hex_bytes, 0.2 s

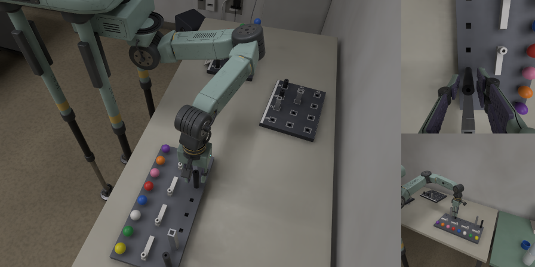R -24 793 476, 0 100 0, -96 0 29, 32. Base. Camera 876, -1 78 63, 100 1 0

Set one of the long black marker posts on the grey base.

7FD7FE88F800800800BB7800800800
